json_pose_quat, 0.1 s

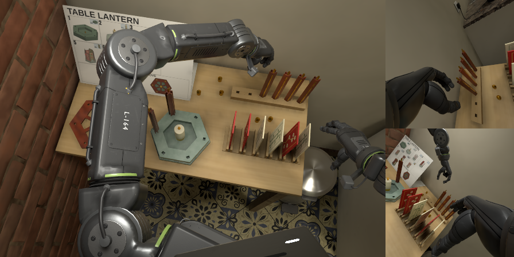R 464 -112 308, 3 18 -98, 84 53 12, 81, tips 13 -10 103, 18 89 104, 3 90 105, -11 90 102, -24 88 86. L 641 135 253, -3 0 -100, -82 57 2, 30, tips 13 -18 105, 20 -60 105, 6 -61 105, -8 -34 56, -18 -33 50. Base. Camera 117 97 1063, 31 15 -94, 42 -91 0
{"right": {"position": [0.464, -0.112, 0.308], "rotation": [0.030, -0.476, -0.875, -0.087], "gripper": 0.081, "thumb": [0.013, -0.010, 0.103], "index": [0.018, 0.089, 0.104], "middle": [0.003, 0.090, 0.105], "ring": [-0.011, 0.090, 0.102], "little": [-0.024, 0.088, 0.086]}, "left": {"position": [0.641, 0.135, 0.253], "rotation": [0.012, 0.465, -0.885, -0.007], "gripper": 0.030, "thumb": [0.013, -0.018, 0.105], "index": [0.020, -0.060, 0.105], "middle": [0.006, -0.061, 0.105], "ring": [-0.008, -0.034, 0.056], "little": [-0.018, -0.033, 0.050]}, "base": [0.000, 0.000, 0.000]}

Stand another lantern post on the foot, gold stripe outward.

{"right": {"position": [0.464, -0.113, 0.309], "middle": [0.003, 0.089, 0.105]}, "left": {"position": [0.677, 0.087, 0.247], "rotation": [0.000, 0.577, -0.817, -0.001]}, "base": [0.000, 0.000, -0.001]}
